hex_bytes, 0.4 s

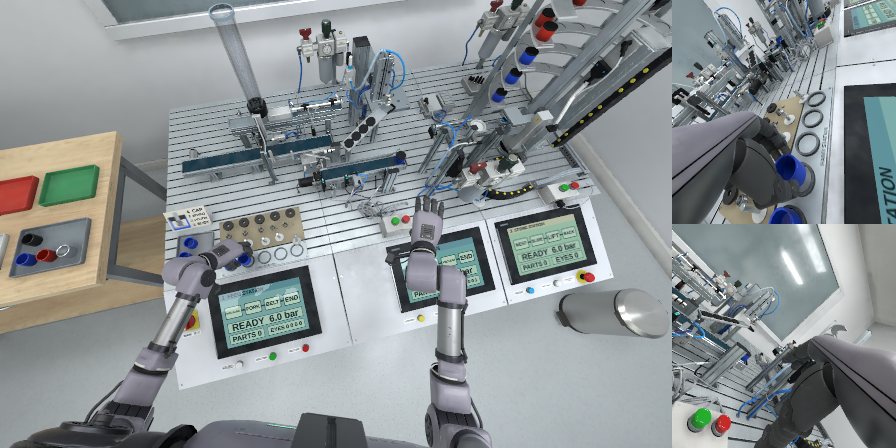R 256 675 281, 27 80 53, 11 -57 81, 96, tips 15 -12 123, 26 105 124, 5 106 125, -16 106 122, -40 102 103. L -330 823 186, 2 100 2, -60 3 -80, 33, tips 14 -25 124, 23 -72 125, 5 -73 125, -12 -43 55, -28 -40 51. Base. Camera 886, 0 93 36, 100 0 0

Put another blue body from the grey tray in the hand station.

8008008008008008000008008008008008008008008008008008008008008008008048018DC800800800D0B800800800800800800800800800800800800800800800800800800
